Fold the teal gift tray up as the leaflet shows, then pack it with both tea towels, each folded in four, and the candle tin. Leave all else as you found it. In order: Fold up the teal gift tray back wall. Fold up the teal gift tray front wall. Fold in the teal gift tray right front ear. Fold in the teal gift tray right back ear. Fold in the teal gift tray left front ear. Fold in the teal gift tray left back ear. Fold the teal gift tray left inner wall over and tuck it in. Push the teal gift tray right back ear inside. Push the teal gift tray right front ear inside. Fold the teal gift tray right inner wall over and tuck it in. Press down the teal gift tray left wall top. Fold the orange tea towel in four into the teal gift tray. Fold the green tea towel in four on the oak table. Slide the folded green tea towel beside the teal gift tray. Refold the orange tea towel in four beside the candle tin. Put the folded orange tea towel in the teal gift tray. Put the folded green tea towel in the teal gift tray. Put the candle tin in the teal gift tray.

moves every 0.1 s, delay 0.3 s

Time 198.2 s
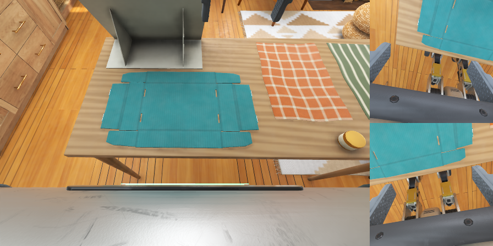C563 R527543319500600500600500500110e591513299 L441528329500600500600500500110e396506284 E500563

hold
hold
L501499505501507500500e502495500
L503499509502514500500e504491500
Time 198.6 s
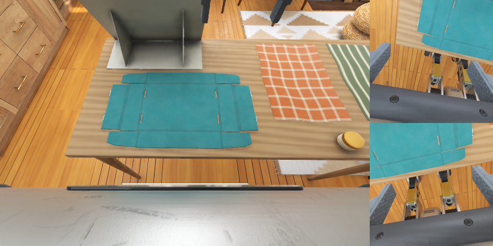C563 R526543319500600500600500500110e591512299 L441528329500600500600500500110e395505284 E500563

L503499511502517500500e504491500
L503499511502518501500e504491500
L503499511503518501500e504490499
L503499511503517501500e504490499
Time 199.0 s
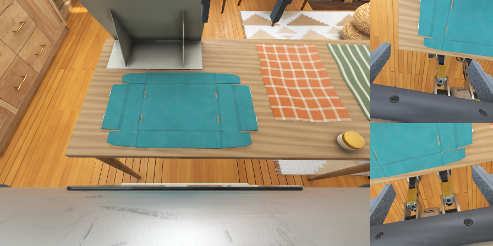C563 R526543319500600500600500500110e591512299 L442528332500600502599500487110e396503283 E500563

L503499512503517501500e505491500
L503499512502517501500e506491501
L502499512502517501500e505496502
L503499511503517501500e505499504
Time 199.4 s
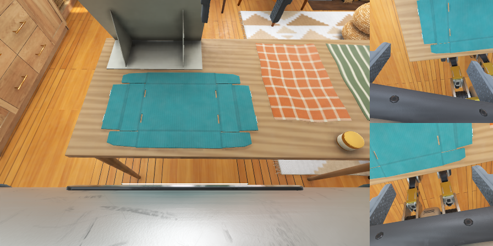C563 R526543319500600500600500500110e591512299 L443528337500600505592502461110e398499284 E500563

L503500511503517501500e505500504
L502499511502517502500
L502499511502517502500
L503500511502517502500
